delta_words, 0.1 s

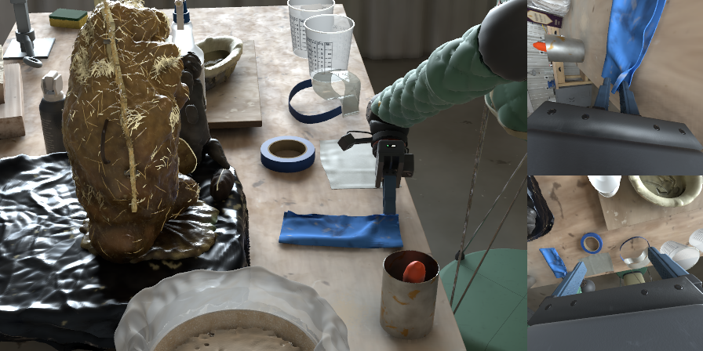R -23 560 1714, 0 100 0, -5 0 100, 110. L 219 886 1338, -7 54 -84, 5 84 54, 17. Camera 911, -1 52 86, 100 1 0

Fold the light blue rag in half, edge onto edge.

R right 0 L up 1 near 1 tipaway 0
